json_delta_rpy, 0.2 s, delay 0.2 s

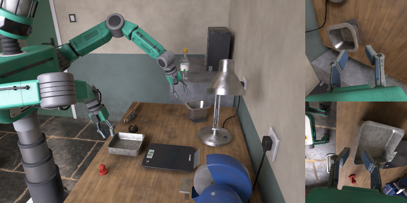R 363 100 70, 32 1 -95, 95 3 32, 32. L 669 427 172, 35 18 -92, -81 -43 -39, 44. Base. Camera 804 -716 642, -23 88 -41, 97 24 -4

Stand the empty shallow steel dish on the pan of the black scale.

{"right": {"position": {"x": 0.3, "y": 0.5, "z": -0.5}}}
